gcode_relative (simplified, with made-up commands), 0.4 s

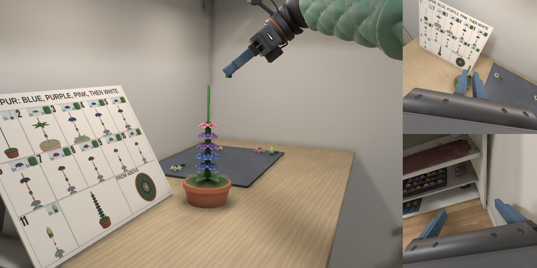R 454 -241 565, 84 0 -54, 0 -100 0, 110. L 846 382 1068, 71 29 -64, 38 -92 1, 13. Base. Camera 492 1173 1082, 46 -87 -18, -88 -47 1

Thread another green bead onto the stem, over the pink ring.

T1 G91 G1 X0.4 Y-0.2 Z-0.4
T2 G91 G1 X12.0 Y6.4 Z0.6 A0.0 B0.0 C0.0 S10.2
